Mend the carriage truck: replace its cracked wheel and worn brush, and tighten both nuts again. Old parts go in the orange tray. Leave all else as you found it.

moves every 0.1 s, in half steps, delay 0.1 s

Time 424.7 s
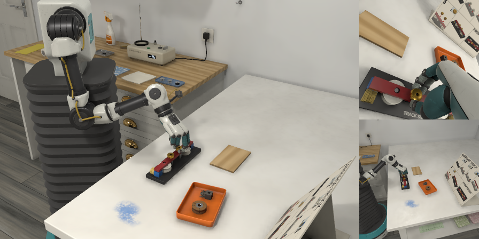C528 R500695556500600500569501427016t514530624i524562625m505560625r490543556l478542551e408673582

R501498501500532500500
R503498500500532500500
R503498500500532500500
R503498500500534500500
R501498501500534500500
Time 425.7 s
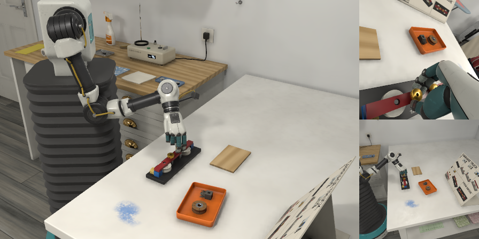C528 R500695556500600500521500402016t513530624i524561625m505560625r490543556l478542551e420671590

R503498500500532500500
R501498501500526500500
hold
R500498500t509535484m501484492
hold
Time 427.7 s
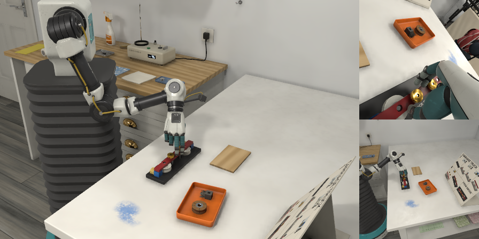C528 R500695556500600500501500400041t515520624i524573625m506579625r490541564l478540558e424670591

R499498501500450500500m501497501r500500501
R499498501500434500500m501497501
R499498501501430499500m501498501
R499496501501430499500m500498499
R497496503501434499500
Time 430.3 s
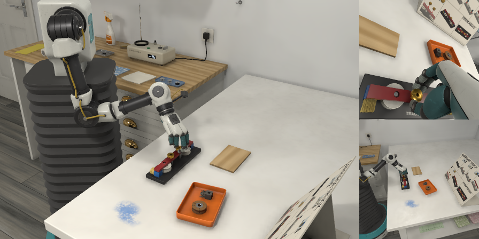C528 R500695556500600500555500417017t515529624i523561625m506561624r490540563l479539557e411673585

R500496500500526500500r500500497
R500496500500526500500r500500497l500500498
R500496500500526500500r500501497l500500498
R499496501499526501500
R499498501499526501500
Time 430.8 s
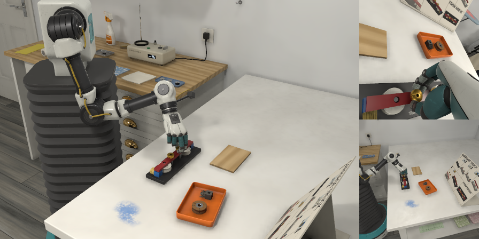C528 R500695556500600501536501407017t513529624i523560625m507560624r490541558l479539553e416672588

R499498501500526500500t507537483i498482493r500501498l500501499
R499498501500526500500
R499498501500526500500
R499498501500526500500i496484493r499501499l500501499
R499498501500526500500
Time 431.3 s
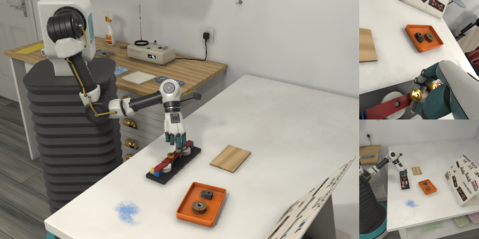C528 R500695556500600501515500401016t512529624i525559625m507561625r490542556l479540552e421671590

R499498501500524500500
R499498501500518500500
hold
Rt510537483r500501500l500501500
hold
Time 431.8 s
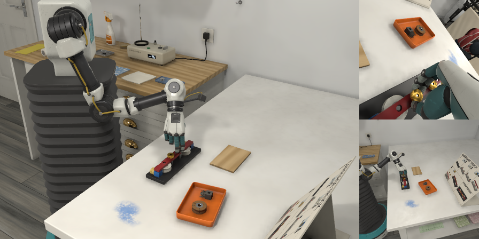C528 R500695556500600501501501400016t511529624i525559625m507561625r490542556l478541551e424670591

hold
Rt505520494i498491497m499491496
Rt499500500i500499500m500499500r500499500l500499500
Rt500498500i500502500m500502500
Rt500496500i500504500m500504500
Rt501492500i500511500m500511500r500499502l501500501
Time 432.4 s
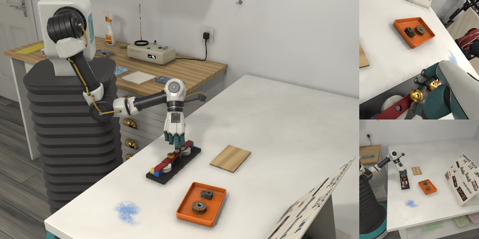C528 R500695556500600501501501400021t511526624i525561625m507562625r490542556l478541551e424670591

Rt503491500i499513500m500513500r500497503l501499504
Rt503495500i499509500m500512500r500499506l501499503
Rt502500500m499508500l501499505
Rm499505501r500500503
Rr500500502l500499504
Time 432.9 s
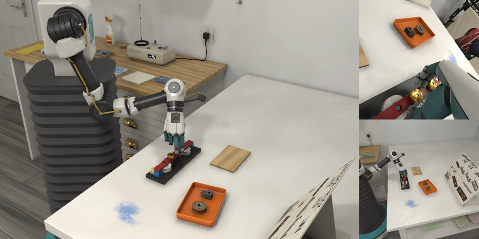C528 R500695556500600501501501400041t514519624i524574625m506577624r490540562l479540556e424670591

R501496501500484500500m500501501r500500502l500500502
R501498501500458500500m500500501r500500502l500500502
R499498501500438500500m500499501r500500502
R496498501500428500500m501498501
R499494501499442499500m501496500
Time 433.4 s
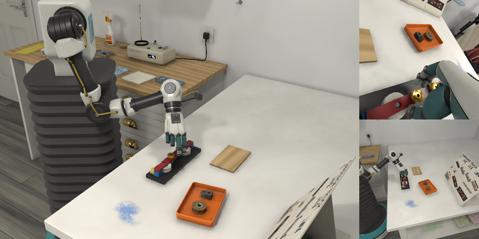C528 R500695556500600501529501404041t515520624i524574625m506577626r490540565l479539560e416672588

R499496501499468499500
R500496503
R500496503500498500500
hold
hold
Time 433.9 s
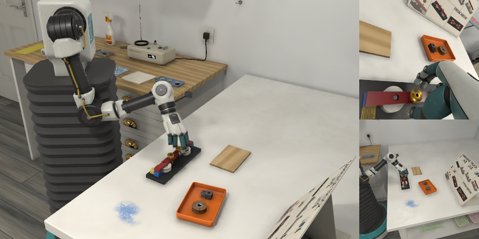C528 R500695556500600500548500412039t515520624i524574625m507574626r490540566l479539560e413673586

R499498501
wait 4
Rt500504500i499496500m500494499
hold
Rm500495500
Rt500503500i500497500m500496500
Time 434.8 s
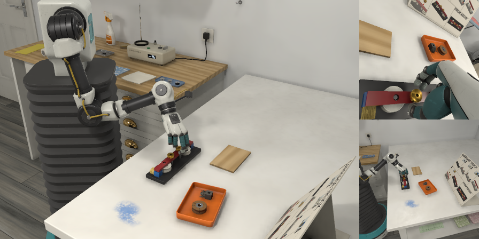C528 R500695556500600500548500412031t515523624i523570625m507569625r490540566l479539560e413673586

Rt500503500i500497500m500496500
Rt500503500i500497500m500495500
Rt500504500i500497500m500495500
Rt500504500i500497500m500495500
Rt500499500i500497500m499500500
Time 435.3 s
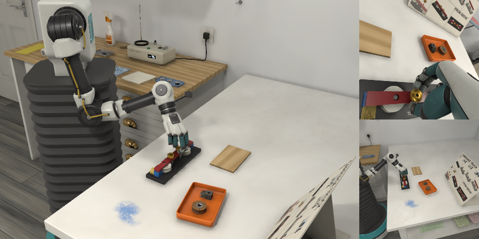C528 R500695556500600500548500412023t515526624i523566625m507563625r490540566l479539560e413673586

Ri500497501
R499498501500504500500i500497501
R499498501500512500500i500495500
R499498504500518500500t501502500i500498499
R499498504500522500500t502515496i499492497m500493497r500500499l500500499
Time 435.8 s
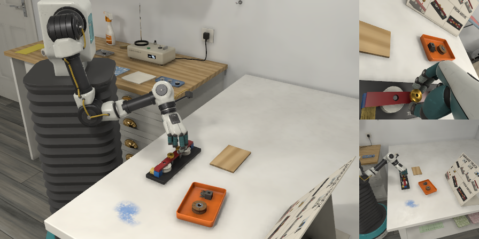C528 R500695556500600500544500410023t515525624i524562626m506563625r490540566l479539560e414672587

R499498504500522500500t503527492i498487495m500488495r500500497l500500497
R499498501500520500500t503528490i498484494m500487494l501500497
R499496501500520500500t503526491i498485495r500500497
R500496500500520500500r500500497l501501498
R501496501500522500500t505526491l500500498
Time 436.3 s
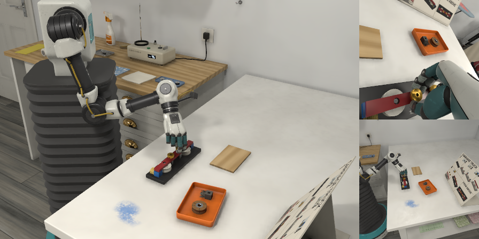C528 R500695556500600500528500404017t513529624i525561625m506561624r490540562l479539557e418671589

R499498501500522500500i496486495r500500497l500500498
R499498501500522500500l500500498
R497498503500520500500r500501497l500501498
R497498503499520501500t507528489i497486494m499487494l500501498
R497498503499520501500t508532487i497484493m499485493l500501498
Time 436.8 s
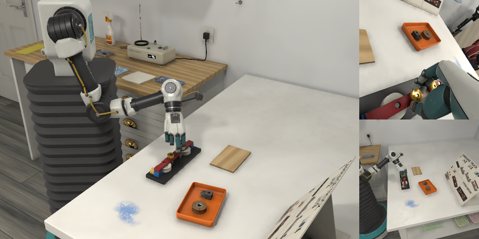C528 R500695556500600500511500401017t513529624i524560625m507561624r490540558l479540553e422670591

R499498501500518500500t508535484i496482492m499483492r500501499
Rt509536483i496481492l500501499
Rt510536483m498482491r500501499
Rt511536483r499501499
hold
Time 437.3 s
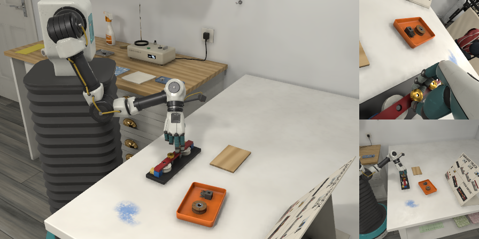C528 R500695556500600500501500400015t511530623i525559625m505560624r490542556l478542551e424670591

Rt511536484m501484492r500501499
R500498500500506500500i494480491m502487493
R501498501500512500500
R501498501500516500500
R501496501500516500500
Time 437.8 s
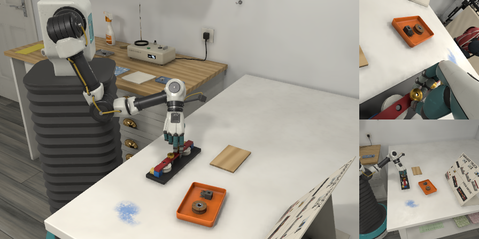C528 R500695556500600500497500400016t511530623i522562626m504558624r490543556l478542551e425669591

R501496501500516500500t513536483i498477490
R499496501500518500500
R499496501500518500500
R501496501500516500500
R501496501500512500500
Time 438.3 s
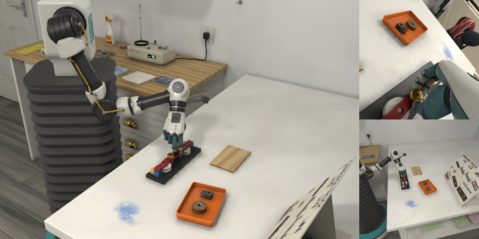C528 R500695556500600500484500401015t509530623i523562625m505559624r490543556l478542551e428668591

Rt517536483
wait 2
Rt510519494i498488496m501492497
Rt499500500i499500500m500499500
Rt500498500i500502500m500502500
Rt500496500i500504500m499504500
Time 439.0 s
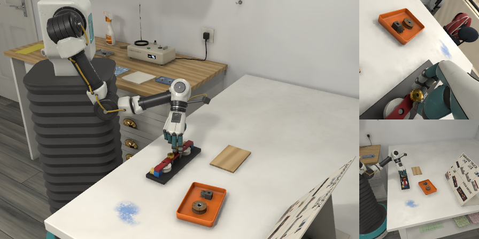C528 R500695556500600500481500402018t508528623i523562626m505560625r490543556l478542551e428668591

Rt502491500i500510500m500511500r500499502l500499501
Rt505490501i500510500m501514501r500498506l500500503
Rt505494501m502509501r500499504l500499503
R496498501t504499501r500499503l501498506
Rt503501500m501505501r500499505
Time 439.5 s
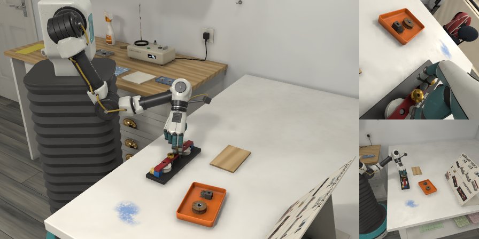C528 R501695556500600500480500402039t512518624i523573626m506572625r490541560l478541554e429668591

Rl500500503
Rt502502500r500501503l500500502
Rm500505501r500500502
R497498500
R497494500m500506501
R497486500
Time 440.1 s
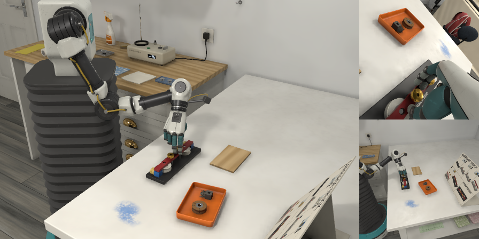C528 R500695556500600500480501402038t515520624i523574626m506572625r490540566l479539559e429668591

R496476501
R497466503500494500500m500502500
R497460503500486500500m500497500
R499464501500482500500
R499478501
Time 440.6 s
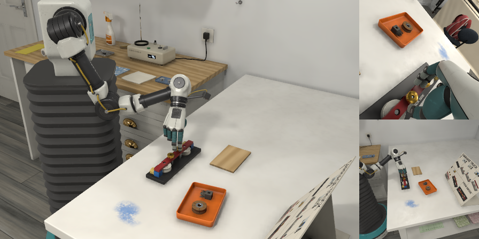C528 R500689556500600501486501401039t515521624i523574626m506576626r490540566l479539559e429668591

hold
hold
hold
R500486503500488500500t500488500i500512500m500511499
R503476503500474500500t500476500i500523500m500523499
R504468501499466499500t500470499i500528499m500529500
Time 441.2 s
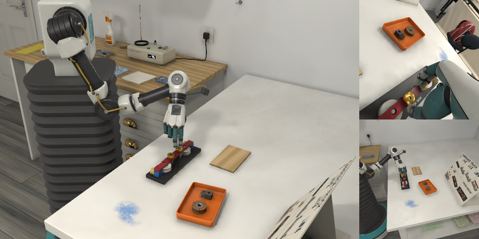C528 R500686556500600501494501400052t515514625i523581626m506581626r490540566l479539559e428668591

R503468500499464499500t500479498i500519498
R501466501500464500500i500509498
R501468501500464500500
R504468501500466500500
R506470500500466500500
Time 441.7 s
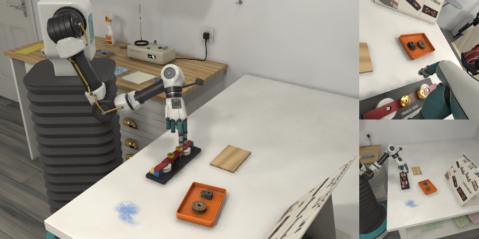C528 R501679556500600501524500403096t515488623i523604625m507606626r490540566l479539559e426669589

R506470500500466500500
R504472501499464499500
R504472501499464499500
R504474501500464500500
R506474500500464500500
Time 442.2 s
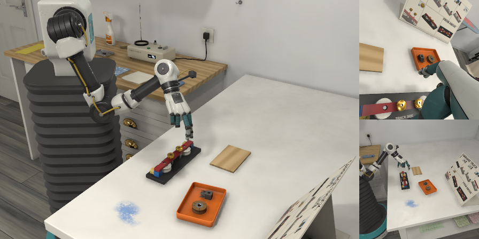C528 R503673555500600500551500414096t515488623i523604625m507606626r490540566l479539559e425669584

R506474500500464500500
R504472501500464500500
R504472501500464500500
R503472500500464500500
R503474500500464500500
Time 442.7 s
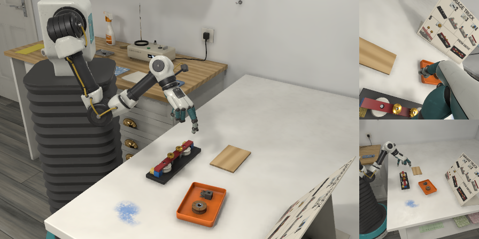C528 R504667555500600500574500433096t515488623i523604625m507606626r490540566l479539559e424668575

R501480501500476500500
hold
R500496503
hold
hold
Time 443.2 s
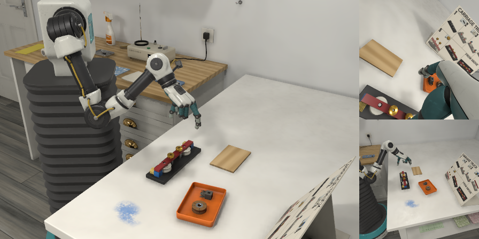C528 R505664555499600500583500444096t515488623i523604625m507606626r490540566l479539559e424667571

hold
hold
hold
hold
hold
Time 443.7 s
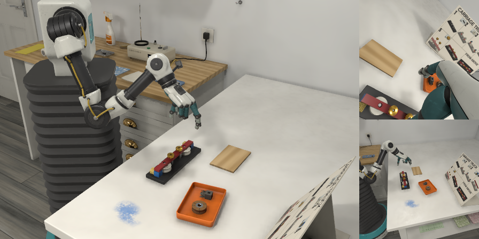C528 R505664555499600500583500444096t515488623i523604625m507606626r490540566l479539559e424667571

hold
hold
hold
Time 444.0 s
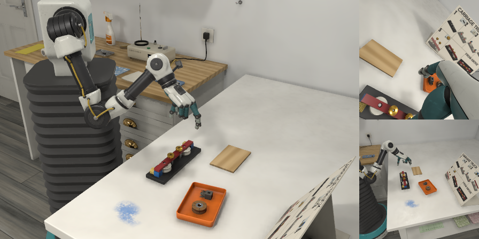C528 R505664555499600500583500444096t515488623i523604625m507606626r490540566l479539559e424667571

hold
hold
hold
hold
hold
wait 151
done
